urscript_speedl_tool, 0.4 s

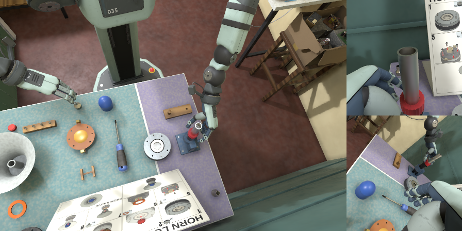R -294 608 286, 0 100 0, 99 0 -10, 81, tips 13 -10 103, 18 89 104, 3 89 105, -11 90 102. L 144 680 191, -54 75 -40, -60 0 80, 33, tips 13 -8 105, 13 -70 105, 6 -37 62, -8 -33 55. Base. Camera 807, 10 93 35, 99 -10 0

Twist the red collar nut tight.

speedl(in_tool([0.000, -0.001, 0.000, 0.00, 0.00, 0.00]), a=5) # right
rq_move(0) # right
set_thumb([0.000, 0.000, 0.000]) # right
set_index([0.000, 0.000, 0.000]) # right
set_middle([0.000, 0.000, 0.000]) # right
set_ring([0.000, 0.000, 0.000]) # right
speedl(in_tool([-0.001, 0.004, -0.003, 0.45, -0.01, -0.49]), a=5) # left
rq_move(150) # left
set_thumb([0.000, 0.000, 0.000]) # left
set_index([0.000, 0.000, 0.000]) # left
set_middle([0.000, 0.000, 0.000]) # left
set_ring([0.000, 0.000, 0.000]) # left
set_base([0.000, 0.000, 0.000])
